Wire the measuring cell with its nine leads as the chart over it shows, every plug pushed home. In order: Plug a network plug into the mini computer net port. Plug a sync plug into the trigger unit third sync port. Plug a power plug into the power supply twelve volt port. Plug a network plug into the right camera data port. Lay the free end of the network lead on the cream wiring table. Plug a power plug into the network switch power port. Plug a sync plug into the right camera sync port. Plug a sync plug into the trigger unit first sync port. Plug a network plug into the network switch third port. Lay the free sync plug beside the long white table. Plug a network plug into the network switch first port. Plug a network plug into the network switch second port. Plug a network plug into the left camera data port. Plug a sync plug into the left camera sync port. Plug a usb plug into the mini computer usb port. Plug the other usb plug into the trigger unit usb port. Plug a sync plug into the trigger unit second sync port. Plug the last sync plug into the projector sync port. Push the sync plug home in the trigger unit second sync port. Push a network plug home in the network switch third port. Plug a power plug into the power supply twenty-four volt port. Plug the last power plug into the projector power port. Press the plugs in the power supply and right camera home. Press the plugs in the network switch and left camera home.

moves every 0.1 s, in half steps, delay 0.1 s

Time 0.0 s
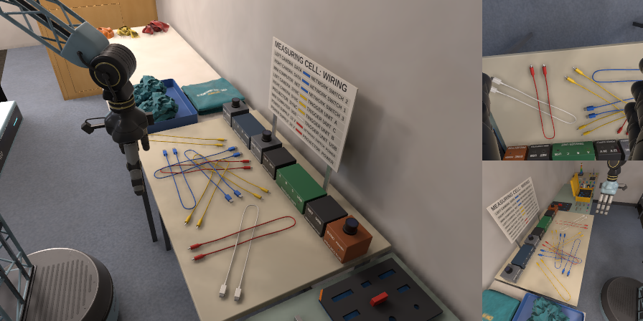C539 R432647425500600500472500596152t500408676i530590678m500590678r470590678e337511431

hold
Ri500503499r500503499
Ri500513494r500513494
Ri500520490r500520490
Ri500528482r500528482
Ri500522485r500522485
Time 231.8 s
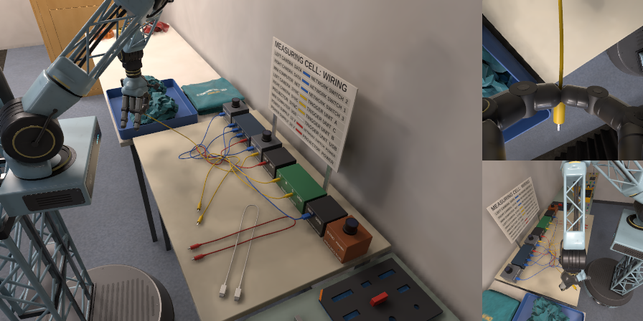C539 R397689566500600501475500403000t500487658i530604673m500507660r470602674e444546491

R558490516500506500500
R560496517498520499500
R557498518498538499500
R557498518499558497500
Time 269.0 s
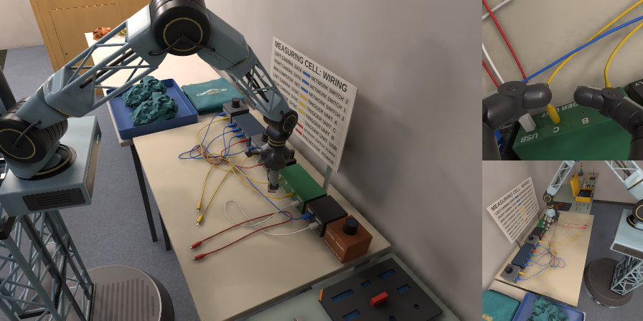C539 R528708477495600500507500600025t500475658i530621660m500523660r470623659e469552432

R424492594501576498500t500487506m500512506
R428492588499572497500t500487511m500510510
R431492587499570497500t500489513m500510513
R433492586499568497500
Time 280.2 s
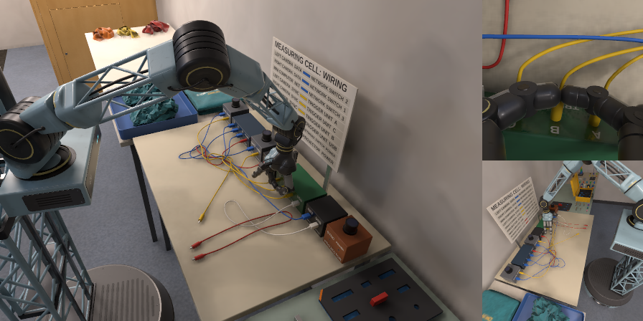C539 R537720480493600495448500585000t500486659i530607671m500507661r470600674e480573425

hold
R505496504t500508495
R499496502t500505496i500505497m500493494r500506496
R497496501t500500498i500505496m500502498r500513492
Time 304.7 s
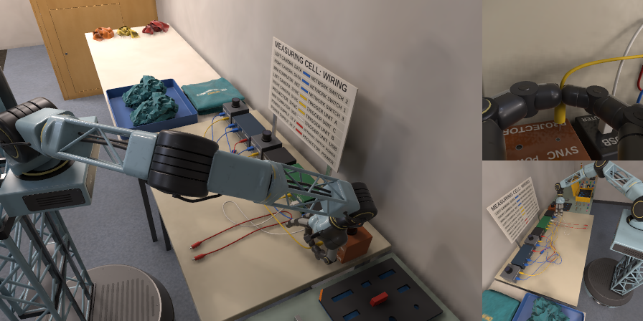C539 R559720415477594524457468584000t500487658i530595676m500507661r470595676e475604372

hold
hold
R505500504497500497500
R511498506495500494500
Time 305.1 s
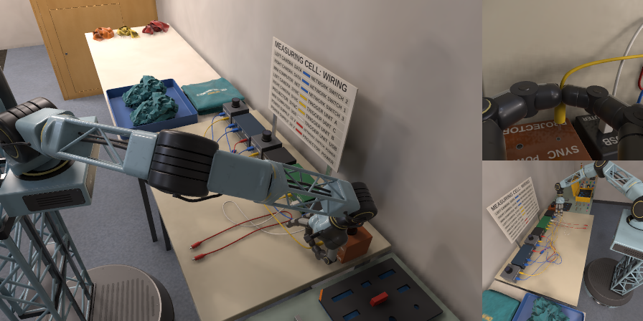C539 R559720415478594524457468584000t500487658i530595676m500507661r470595676e475604372

R512496508495500494500
R511498506495500496500
R507500504
R505502504
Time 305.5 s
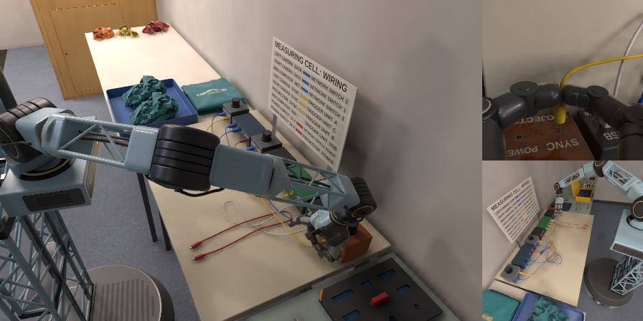C539 R562720416481596521456473585000t500487658i530595676m500507661r470595676e475602374

R506504502
R505506504
R505504506
R505498504500498500500
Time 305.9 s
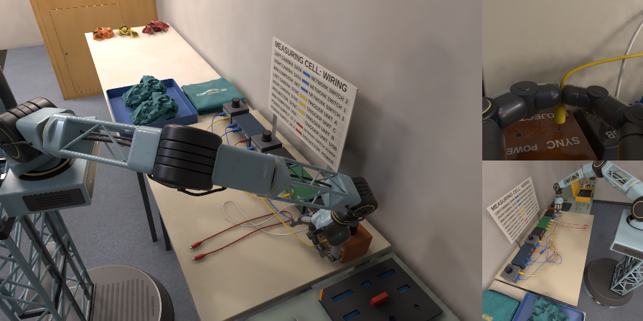C539 R563721417481596520456473586000t500487658i530595676m500507661r470595676e476603376

R505494504
R507494504500496500500
R505494504
hold
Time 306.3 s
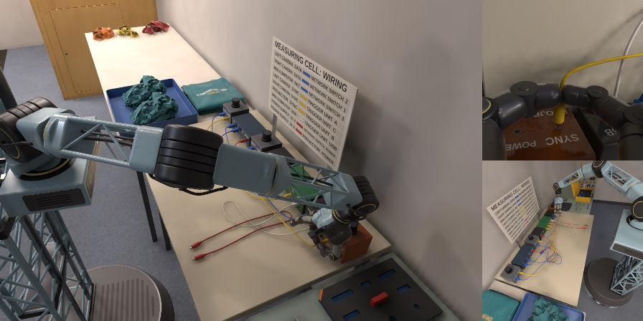C539 R564720417480596520454473585000t500487658i530595676m500507661r470595676e477603376

hold
hold
R507496504
R510496507500496500500
R512496510
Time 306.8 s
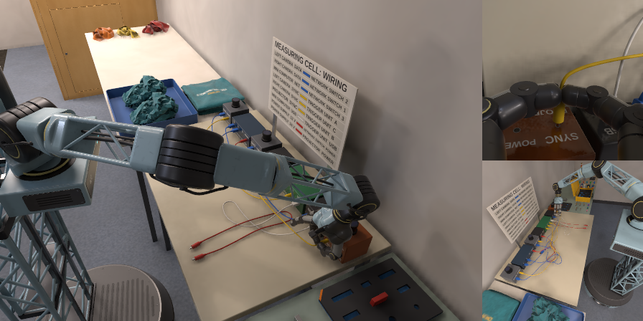C539 R564720417480596520454473585000t500487658i530595676m500507661r470595676e477603377

R514496509501496498500
R516496509
R518498510
hold
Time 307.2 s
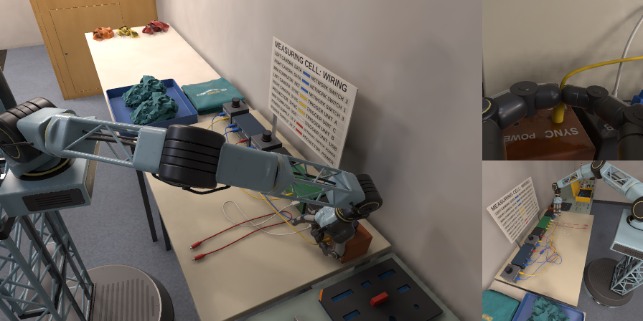C539 R566720418479596520453473584000t500487658i530595676m500507661r470595676e478605379

R512498508501498498500
hold
hold
R506498506t500512492
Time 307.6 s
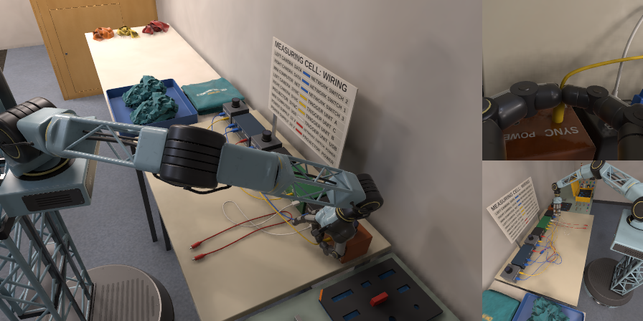C539 R566720418479596519452473584000t500487658i530595676m500507661r470595676e479605379

R501498504t500508494i500508496m500486490r500507497
R499498502t500501497i500517491m500499496r500517491
R497498501t500495500i500525484m500508499r500525485
R497494501t500495500m500509500r500520487
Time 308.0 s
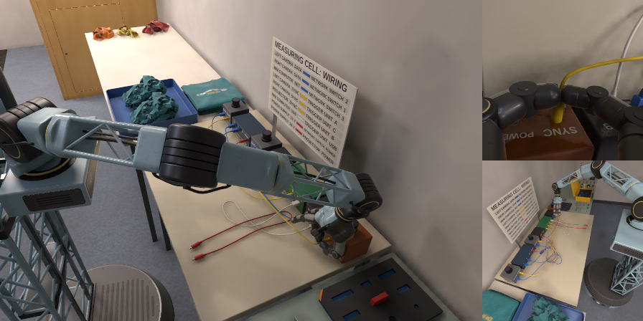C539 R566720418480596520452473583000t500486658i530605671m500508660r470606671e478604379

R496490499t500494500i500514490m500510501r500514489
R494478498t500496500m500504501r500507494
R487464502498496499500t500499500i500505496m500501500
R471448526497486497500r500504496e484448491
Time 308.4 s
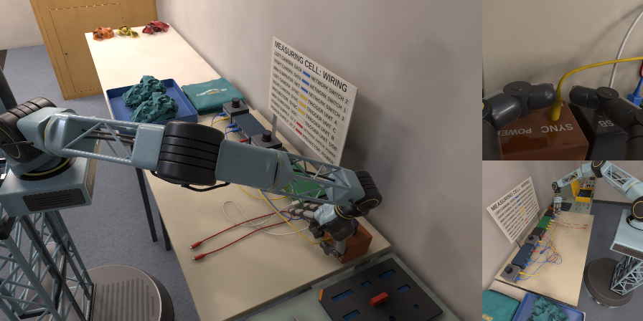C539 R565717418480596519452473583012t500481658i530623658m500517660r470622659e477602378

R451444556497478497500t500499500m500501500r500502498
R440456584495468494500t500495500m500505500
R438474598494462492500t500492500m500508500r500503497
R434486609496460492500t500489500m500511500r500503497
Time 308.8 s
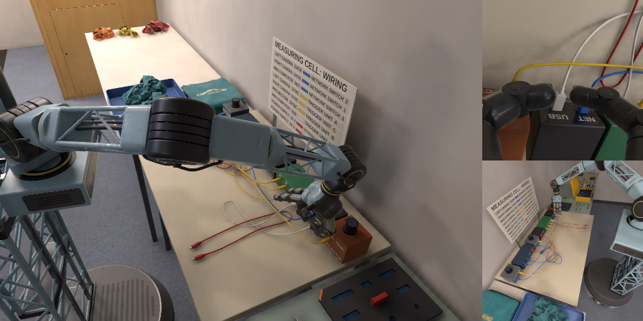C539 R555708430481597513437478574016t500479658i530625657m500519660r470623659e474590378

R432488611496460492500t500488501m500512500e501454538
R432488609496458492500t500488501m500512501e502460540
R432488611497458491500t500487506m500512506e503462545
R434486609499460491500t500487511m500510510
